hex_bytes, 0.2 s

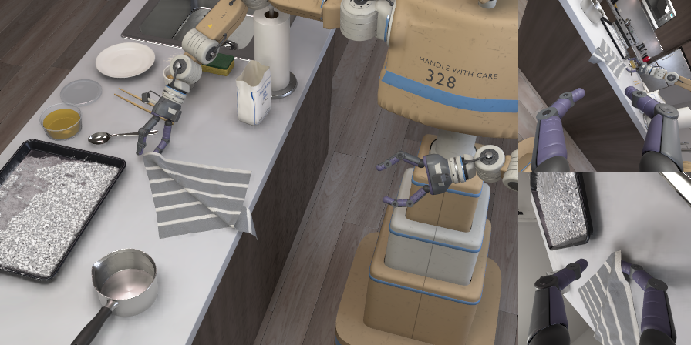R -320 1296 1379, -44 68 -59, 41 73 55, 45, tips 0 -34 146, 0 28 146. L 264 1216 1174, -95 31 6, -21 -78 59, 61, tips 0 39 146, 0 -38 146. Camera 2239, -2 71 71, 100 2 0

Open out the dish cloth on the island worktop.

81D7FB7EF8008008007F080080080080081A803800800800800800800846800800800800800800
